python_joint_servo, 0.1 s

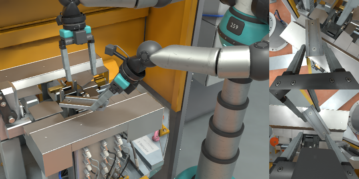R joints 92 -17 86 31 107 97 77, 575 -105 251, 0 25 -97, 100 1 1, 69. L joints 87 25 -98 83 -105 45 15, 557 -30 192, 44 -42 -79, -75 -66 -6, 52. Torso joints 382. Camera 926 715 811, -45 -69 -57, -85 52 5
right.servo_j([1.614, -0.288, 1.504, 0.536, 1.865, 1.701, 1.336])
right.gripper.move(0.069)
left.servo_j([1.515, 0.440, -1.710, 1.457, -1.825, 0.778, 0.259])
left.gripper.move(0.052)
torso.move(0.382)

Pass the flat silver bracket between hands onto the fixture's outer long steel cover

right.servo_j([1.627, -0.259, 1.503, 0.516, 1.863, 1.715, 1.330])
left.servo_j([1.494, 0.426, -1.736, 1.587, -2.170, 0.855, 0.794])
left.gripper.move(0.042)
